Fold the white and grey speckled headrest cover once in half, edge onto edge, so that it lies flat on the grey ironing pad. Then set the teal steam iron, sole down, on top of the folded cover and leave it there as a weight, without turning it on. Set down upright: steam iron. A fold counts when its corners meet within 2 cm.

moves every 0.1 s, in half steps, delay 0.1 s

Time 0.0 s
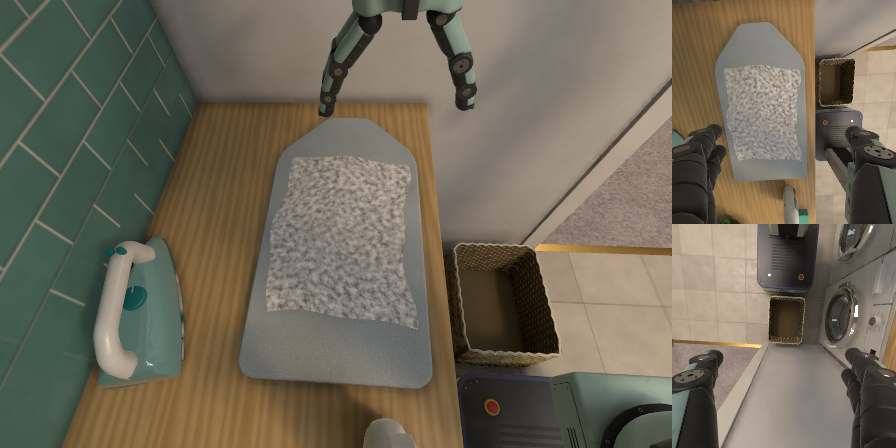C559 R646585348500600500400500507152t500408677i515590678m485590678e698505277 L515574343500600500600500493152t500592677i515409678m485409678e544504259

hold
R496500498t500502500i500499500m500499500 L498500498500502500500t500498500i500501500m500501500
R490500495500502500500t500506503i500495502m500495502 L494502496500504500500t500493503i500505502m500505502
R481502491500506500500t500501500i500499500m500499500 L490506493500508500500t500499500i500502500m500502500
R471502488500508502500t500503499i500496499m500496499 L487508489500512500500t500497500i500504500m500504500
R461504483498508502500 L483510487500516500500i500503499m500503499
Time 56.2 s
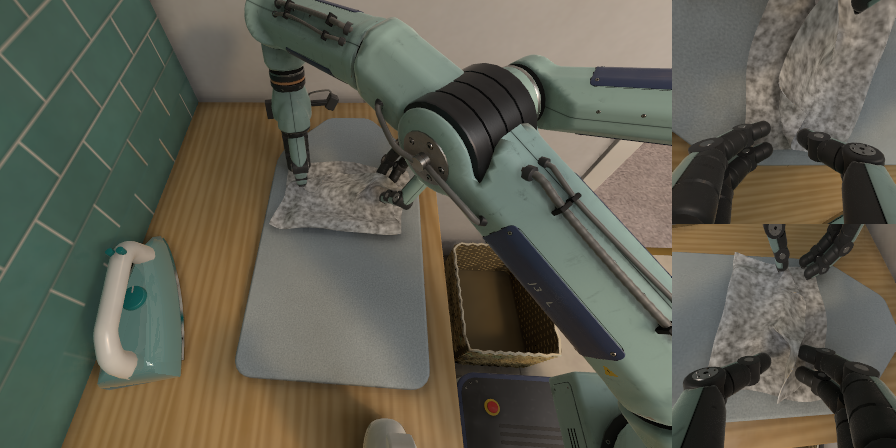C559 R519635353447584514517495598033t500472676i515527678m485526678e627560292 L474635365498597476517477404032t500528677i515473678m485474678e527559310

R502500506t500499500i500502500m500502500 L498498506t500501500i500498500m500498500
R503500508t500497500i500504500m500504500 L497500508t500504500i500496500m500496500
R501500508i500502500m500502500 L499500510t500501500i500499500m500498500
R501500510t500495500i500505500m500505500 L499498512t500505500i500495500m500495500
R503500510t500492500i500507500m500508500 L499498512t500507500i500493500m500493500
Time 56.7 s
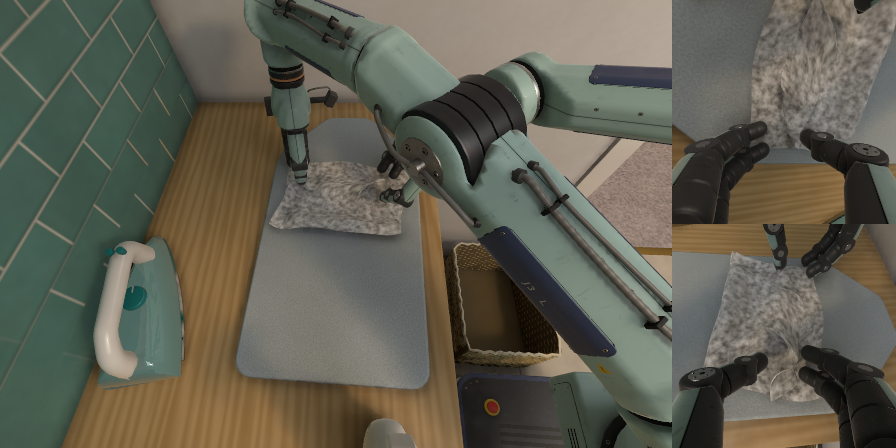C559 R520635355447584514517495598042t500467677i515532678m485532678e627563293 L473635367498597476517477404042t500533677i515469678m485468678e527564312

R503500510t500491500i500509500m500509500 L497498510t500510500i500490500m500491500
R501498510m500507500 L499498510t500507500m500493500
hold
hold
hold
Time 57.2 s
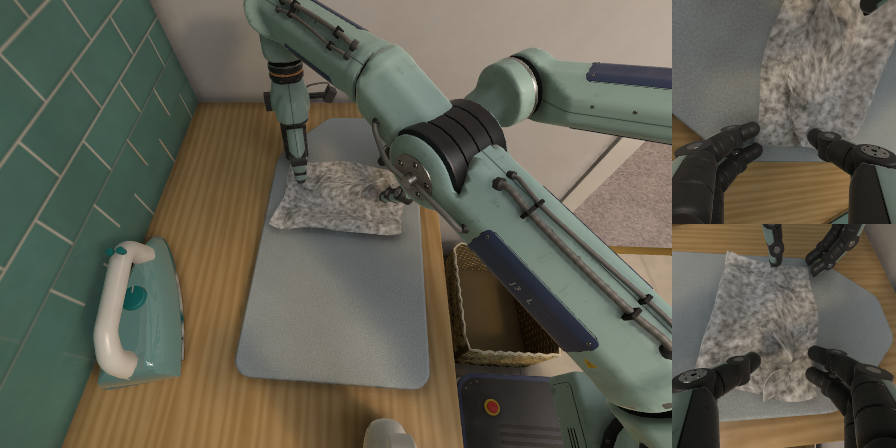C559 R520635357447584514517495598060t500458676i515540678m485540678e627565294 L473634369498597476517477404060t500542677i515459678m485460678e526572314

hold
hold
L502498498t500498500i500502500m500501500
L506496494502498500500t500494499i500505499m500504499
L509494489506496500500t500497500i500503500m500503500
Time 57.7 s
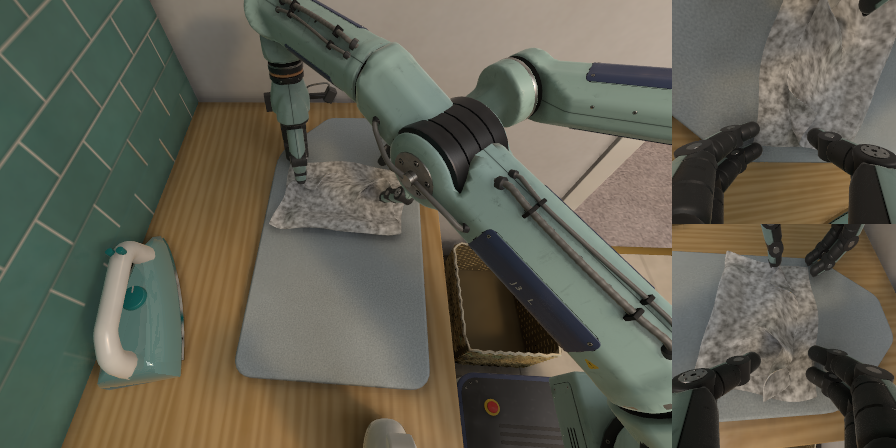C559 R520635357447584514517495598060t500458676i515540678m485541678e627565294 L473634369498597476518477404057t500540676i515461678m485461678e527568313

L513492485508496501500t500495499i500505499m500505499
L515492481510496499500t500500501i500501500m500500501
L518494479510494499500t500498500i500502500m500501500
L518498477510494499500t500492499i500506499m500506499
L520502477512494499500t500499500i500500501m500501500
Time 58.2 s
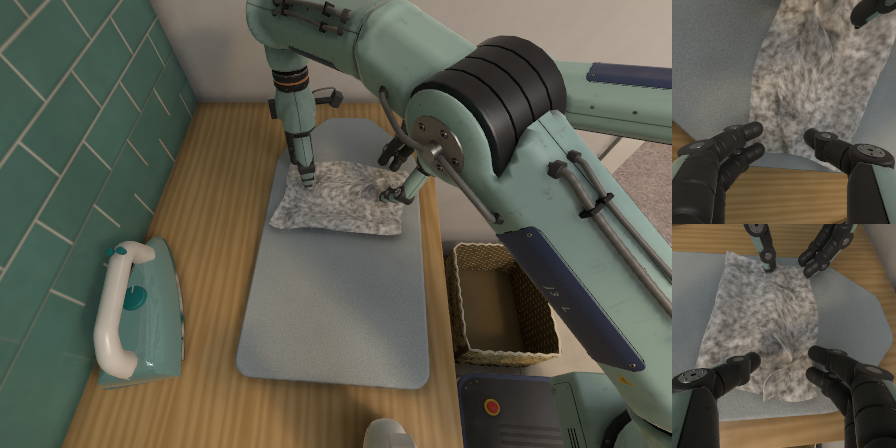C559 R520635357447584514517495598060t500458676i515540678m485541678e627565294 L477633364500599484522484404048t500535676i515465678m485464678e527547304

L518508479512494499500t500495499i500504499m500505499
L515512481510494499500t500503501i500499501m500499501
L513516487510496499500
L506518494508496499500
L502514496506496498500t500502500i500499500
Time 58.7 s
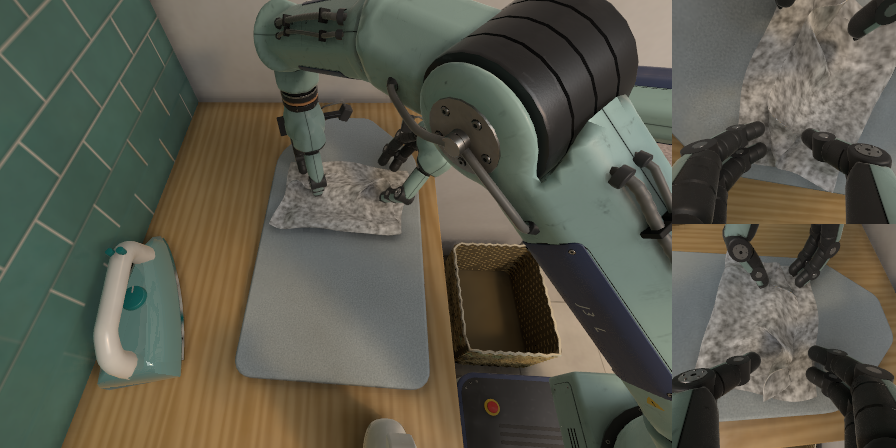C559 R520635357447584514517495598060t500458676i515540678m485541678e627565294 L481637360501600493526493404047t500535677i515466678m485466678e527537296

L500510500t500499500i500502500m500502500
L500504502502500500500t500497499i500503499
L500500504t500493499i500506499m500505499
L500500506t500498500i500503500m500503500
L498500506t500498500i500502500
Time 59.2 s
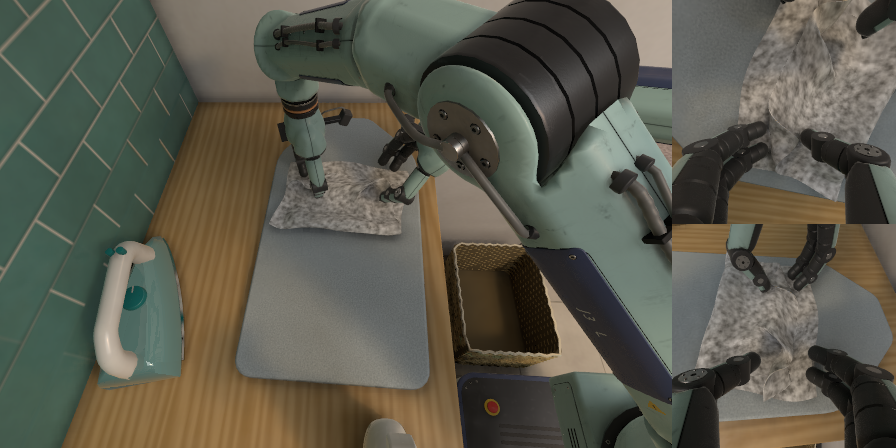C559 R520635357447584514517495598060t500458676i515540678m485541678e627565294 L481638361501600495527495404039t500531676i515470678m485469678e526538296

L498498506t500492498i500507499m500508499
L500498506t500498500i500502500m500502500
L500500506t500497501i500504500m500504500
L500500506t500496499i500504499m500504499
Lt500501501i500500501m500500501
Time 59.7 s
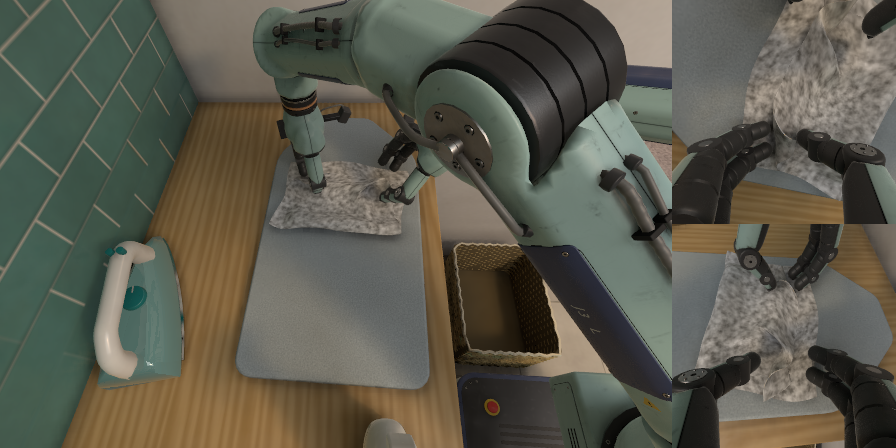C559 R520635357447584514517495598060t500458676i515540678m485541678e627565294 L480638363501600495527495404029t500526676i515475677m485475678e526539297

Lt500498500i500501500m500501500
Lt500492498i500506499m500506499
Lt500499500i500501500m500502500
Lt500503501i500499501m500499501
Lm500497501
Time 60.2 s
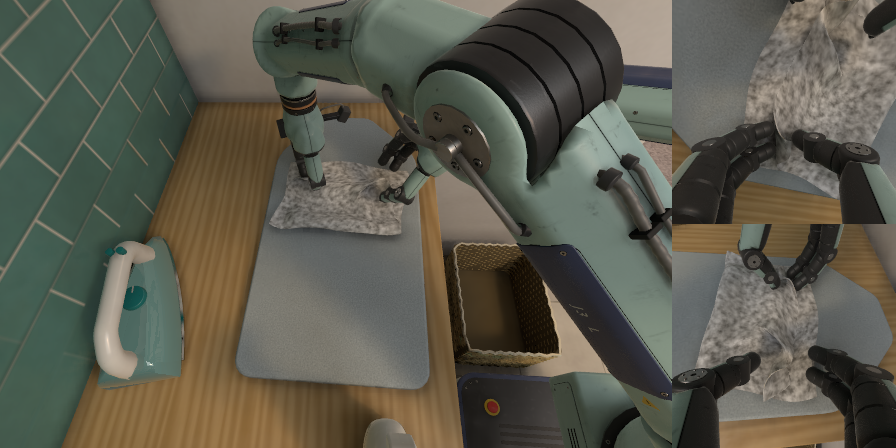C559 R520635357447584514517495598060t500458676i515540678m485541678e627565294 L480638363501600495527495404024t500524676i515477678m485477678e526539297

Lt500503501
Li500499500
hold
L500496500
L500490500t500498500i500502500m500502500
L500488500t500498499i500502499m500502499
L500488502t500494498i500505498m500505498
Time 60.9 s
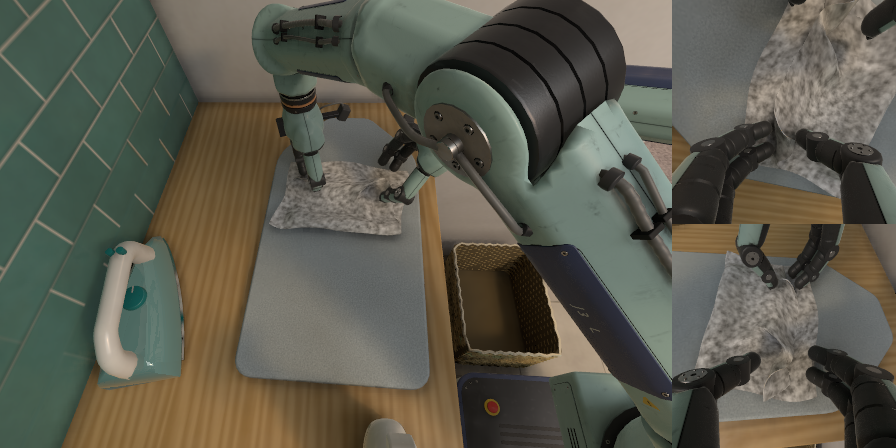C559 R520635357447584514517495598060t500458676i515540678m485541678e627565294 L480637363501600495527495404026t500525676i515476678m485477678e527539297

L500490504t500498500i500503500m500502500
L500490504t500497500i500502500m500502500
L500492504t500492498i500506499m500506499
L500494506t500499501i500501501m500501501
L499498508t500498501i500503501m500503501
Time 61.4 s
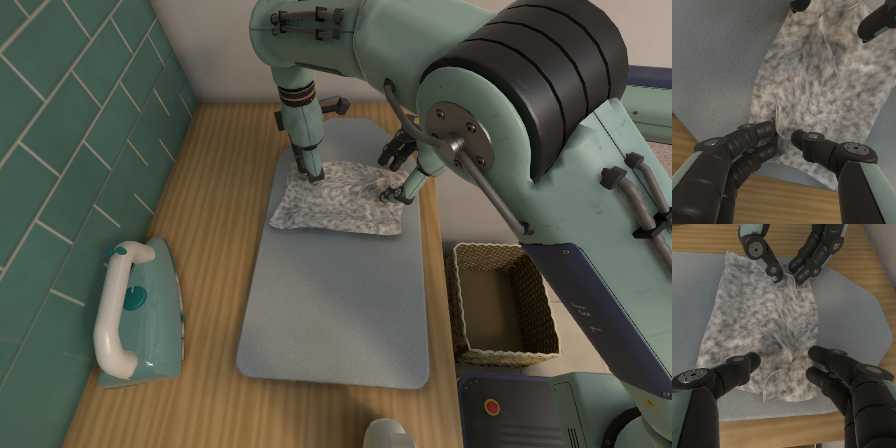C559 R520635357447584514517495598060t500458676i515540678m485541678e627565294 L480634364501600495527495404013t500518675i515482677m485482677e527539297

L499500508t500499502i500503501m500503501
L498498506t500496500i500505500m500505500
L498498506t500499500i500502500m500502500
Lt500490496i500508497m500508497
Lt500483493i500513495m500513495
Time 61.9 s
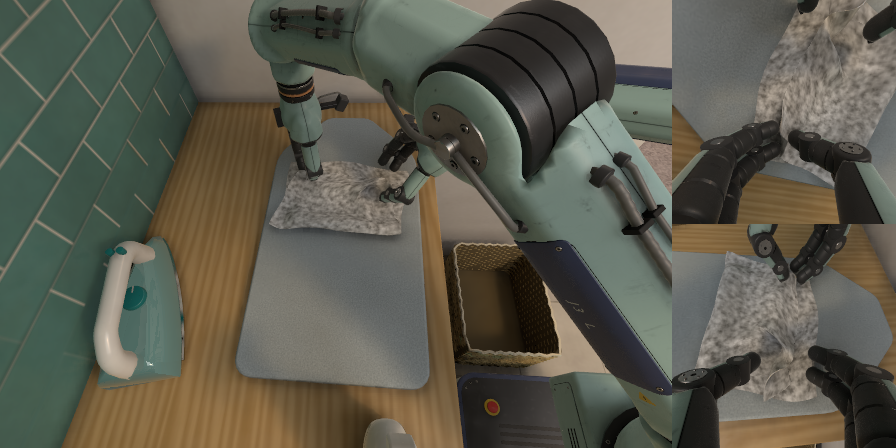C559 R520635357447584514517495598060t500458676i515540678m485541678e627564294 L480634366501600495527495404007t500515676i515486678m485486678e527541299

Lt500481492i500515494m500515494
Lt500484493i500513495m500513495
Lt500484492i500514494
Li500515494m500512495
Lt500484492
L500498500
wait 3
L498500502500498500500
